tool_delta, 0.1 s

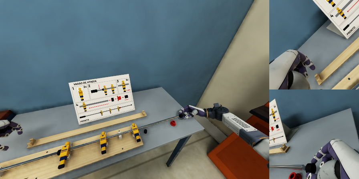R 347 526 427, -86 44 -27, -30 0 95, 10, tips 15 29 125, 15 66 126, 6 43 72, -10 40 64, -21 39 58. L -528 399 194, 0 100 0, 14 0 -99, 32, tips 15 -14 124, 15 -79 125, 6 -43 74, -10 -41 66, -21 -39 60. Base. Camera 573, 0 57 82, 100 0 0

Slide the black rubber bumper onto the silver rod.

R505501506500502501496t500502500i500497500m500500500r500500500l500500500 L500500500500500500499t500500500i500500500m500500499r500500500l500500500 B500500500
